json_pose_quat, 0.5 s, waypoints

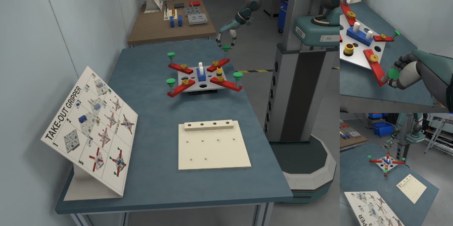R -36 -421 146, -1 -2 -100, -25 -97 2, 30, tips 15 24 125, 25 68 126, 6 69 125. Base. Camera 1185 -547 642, -79 -14 -59, -9 99 -11
{"arm": {"position": [-0.036, -0.421, 0.146], "rotation": [0.009, 0.992, -0.124, -0.005], "gripper": 0.030, "thumb": [0.015, 0.024, 0.125], "index": [0.025, 0.068, 0.126], "middle": [0.006, 0.069, 0.125]}, "base": [0.000, 0.000, 0.000]}

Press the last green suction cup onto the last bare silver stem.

{"arm": {"position": [-0.036, -0.421, 0.134], "rotation": [0.010, 0.992, -0.124, -0.006], "gripper": 0.015, "thumb": [0.017, 0.042, 0.120], "index": [0.023, 0.058, 0.123], "middle": [0.006, 0.061, 0.123]}, "base": [0.000, 0.000, 0.001]}
